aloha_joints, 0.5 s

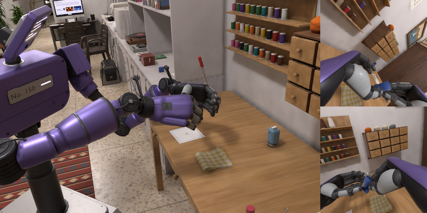R joints 93 12 -81 82 49 -34 91, 920 255 278, 5 79 -62, 97 12 22, 0, tips 26 73 218, 37 93 221, 7 87 219, -22 88 213, -48 92 191. L joints 33 14 10 110 48 -57 63, 927 349 276, 50 -86 -9, -86 -51 0, 85, tips 26 -25 217, 37 -136 219, 7 -136 219, -22 -138 213, -48 -141 191. Torso joints 316. Camera 1422 -812 860, -48 77 -42, 86 50 -9
[0.573, 0.246, 0.182, 1.919, 0.830, -0.991, 1.105, 0.51, 0.026, -0.025, 0.217, 0.037, -0.136, 0.219, 0.007, -0.136, 0.219, -0.022, -0.138, 0.213, -0.048, -0.141, 0.191, 1.628, 0.217, -1.415, 1.424, 0.864, -0.598, 1.590, 0.00, 0.026, 0.073, 0.218, 0.037, 0.093, 0.221, 0.007, 0.087, 0.219, -0.022, 0.088, 0.213, -0.048, 0.092, 0.191, 0.316]

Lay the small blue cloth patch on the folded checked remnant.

[0.601, 0.394, 0.221, 1.880, 1.009, -1.088, 1.017, 0.51, 0.026, -0.026, 0.217, 0.037, -0.137, 0.219, 0.007, -0.137, 0.219, -0.022, -0.138, 0.213, -0.048, -0.142, 0.191, 1.722, 0.190, -1.494, 1.442, 0.780, -0.703, 1.537, 0.00, 0.029, 0.101, 0.207, 0.035, 0.075, 0.214, 0.008, 0.080, 0.216, -0.022, 0.089, 0.213, -0.048, 0.092, 0.191, 0.315]
